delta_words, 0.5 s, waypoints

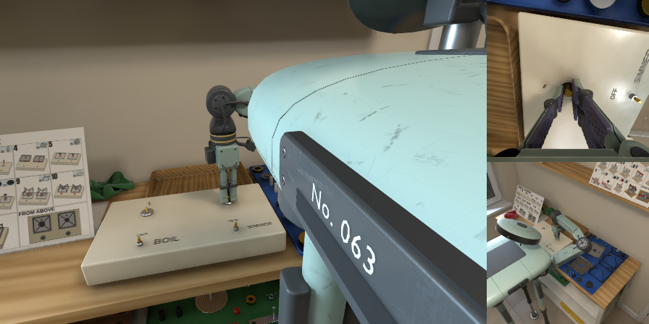R -56 351 620, 0 100 0, 33 0 -94, 14. Base. Camera 443, -1 39 92, 100 4 0

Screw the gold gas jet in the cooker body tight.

R left 1 near 1 tipnear 1 open 10 B500500500
